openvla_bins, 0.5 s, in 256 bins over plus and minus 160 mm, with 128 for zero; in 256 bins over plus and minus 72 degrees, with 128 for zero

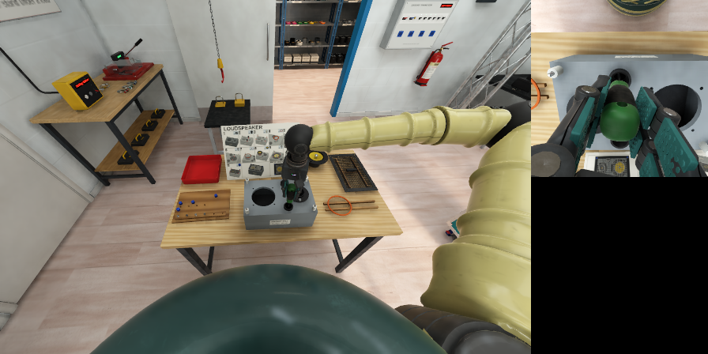R 97 51 668, 0 67 74, -97 -17 16, 31. Base. Head -5 48. Camera 777, 0 -67 -74

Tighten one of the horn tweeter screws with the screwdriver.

142 86 84 128 98 96 0 128 128 128 128 128
